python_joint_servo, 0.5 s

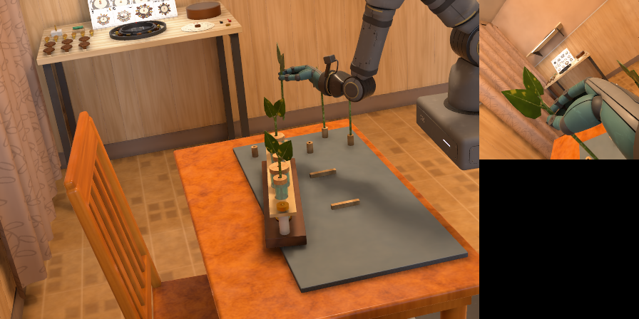R joints -4 33 -13 133 44 -72 84, 499 -185 260, 98 -20 -4, -20 -98 -1, 3, tips 13 32 104, 18 47 105, 4 48 104. Torso joints 572. Base. Camera 752 1483 845, -6 -90 -43, -99 12 -11
arm.servo_j([-0.076, 0.577, -0.230, 2.321, 0.762, -1.265, 1.468])
arm.gripper.move(0.003)
arm.move_thumb(0.013, 0.032, 0.104)
arm.move_index(0.018, 0.047, 0.105)
arm.move_middle(0.004, 0.048, 0.104)
torso.move(0.572)
base.move(0.000, 0.000, 0.000)

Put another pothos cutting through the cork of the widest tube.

arm.servo_j([-0.218, 0.412, -0.115, 2.486, 0.927, -1.334, 1.386])
arm.gripper.move(0.000)
arm.move_thumb(0.013, 0.034, 0.103)
arm.move_index(0.018, 0.045, 0.104)
arm.move_middle(0.004, 0.047, 0.105)
